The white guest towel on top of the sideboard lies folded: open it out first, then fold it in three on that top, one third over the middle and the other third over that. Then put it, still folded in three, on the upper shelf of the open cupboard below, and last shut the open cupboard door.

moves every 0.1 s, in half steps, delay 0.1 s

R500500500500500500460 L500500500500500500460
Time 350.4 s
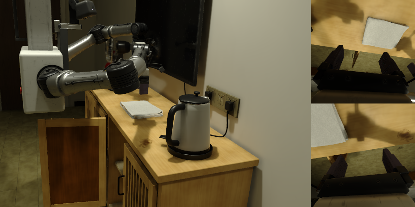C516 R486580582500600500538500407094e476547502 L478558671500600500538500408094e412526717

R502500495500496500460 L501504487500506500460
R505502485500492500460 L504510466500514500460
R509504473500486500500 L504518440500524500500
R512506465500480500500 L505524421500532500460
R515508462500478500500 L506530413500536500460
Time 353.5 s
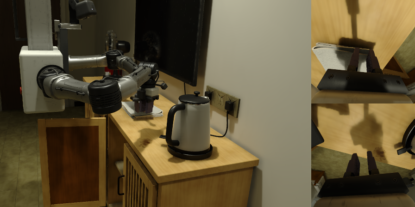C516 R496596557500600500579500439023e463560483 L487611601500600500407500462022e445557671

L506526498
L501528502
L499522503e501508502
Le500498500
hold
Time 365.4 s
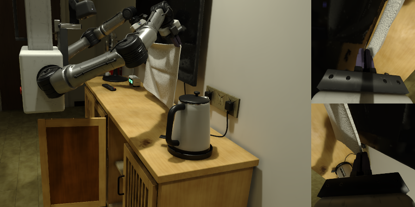C516 R530526608552583521577444531002e480528531 L490527706562578495430552451003e397534734

hold
hold
hold
hold
hold
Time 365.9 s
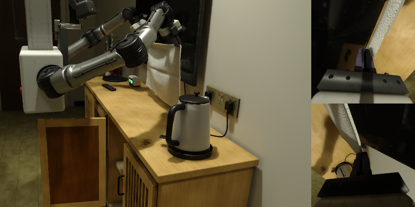C516 R530527608552583521577444531002e480528531 L490527706562578495430552451003e397534734

hold
hold
hold
hold
R516508507501500497500e500500504 L516506507501498497500e501498497
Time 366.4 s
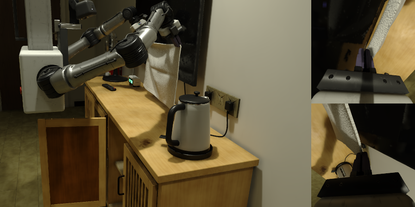C516 R530526608552583521577444531002e480528531 L490527706562578495430552451003e397534734

R531516513502500495500e504504509 L531516513502498495500
R542526518503500492500 L542526518503498492500
R542534518503500492500 L542534518503498492500
R529546512502500495500 L529546512502498495500
R512552504 L510552504
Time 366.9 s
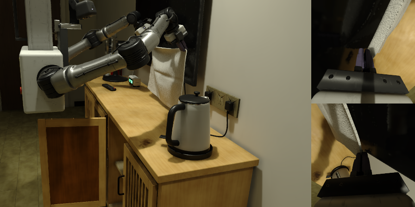C516 R538533611555580522574441530002e482530534 L498533709566575497434556451003e399536734

R491550493500500500500 L488552496500500500500
R471544486499500503500 L470544488499502503500
R451540479497500508500 L451540481497502508500
R435542472494500513500e491510456 L438540473496504512500e462512524
R427550467495500515500e490512452 L430550470494506513500e457514526
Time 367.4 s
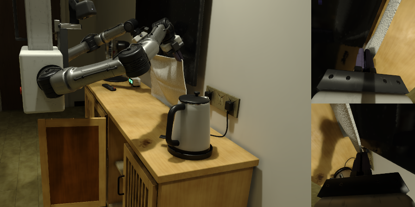C516 R532545608553582521576443531002e483536527 L491545707564577496432554450003e395543738

R424560466493500516500e492518452 L425560469493506514500
R424568466493500516500e493524455 L425570469493506516500
R427570467493500516500e492526458 L428572471493506516500
R428574466494500517500e492530458 L431574472493506516500
R429578468492500518500e494532464 L432578471494506517500
